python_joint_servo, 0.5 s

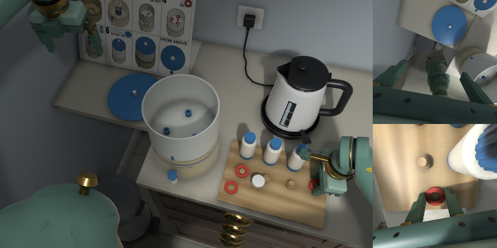R joints 57 77 -64 97 -120 92 81, 417 -445 22, 0 13 -99, 100 0 0, 38. L joints 123 23 -96 59 160 -135 88, 560 189 353, 0 0 -100, 0 -100 0, 110. Torso joints 359. Camera 60 -184 919, 49 12 -86, 14 -99 -6
right.servo_j([1.001, 1.335, -1.122, 1.690, -2.088, 1.601, 1.407])
right.gripper.move(0.038)
left.servo_j([2.143, 0.393, -1.683, 1.024, 2.787, -2.354, 1.533])
left.gripper.move(0.110)
torso.move(0.359)

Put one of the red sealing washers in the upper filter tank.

right.servo_j([1.078, 1.368, -1.093, 1.729, -2.103, 1.732, 1.365])
right.gripper.move(0.033)
